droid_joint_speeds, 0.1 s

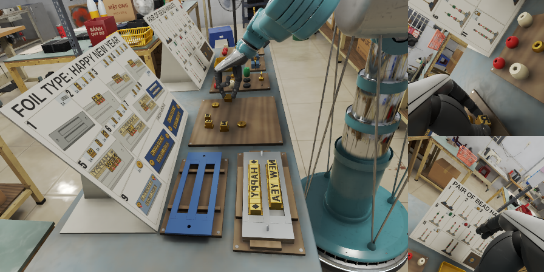R joints 41 8 -35 118 8 -114 38, 464 -89 320, 0 0 -100, 100 0 0, 96, tips 15 -12 123, 21 106 124, 4 106 125. L joints 38 22 -81 88 0 -79 80, 426 123 23, -2 21 -98, -99 -11 0, 6, tips 15 -31 125, 16 -60 126, 6 -44 66. Torso joints 426. Base. Camera 170 821 379, 38 -73 -56, -92 -38 -13

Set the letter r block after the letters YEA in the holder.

[0.00, 0.00, 0.00, 0.00, 0.00, 0.00, 0.00, 0.00, 0.000, 0.000, 0.000, 0.000, 0.000, 0.000, 0.000, 0.000, 0.000, -0.10, 0.26, 0.15, 0.19, 0.08, 0.38, 0.15, 1.00, 0.000, 0.000, 0.000, 0.000, 0.000, 0.000, 0.000, 0.000, 0.000, 0.000, 0.000, 0.000, 0.00]
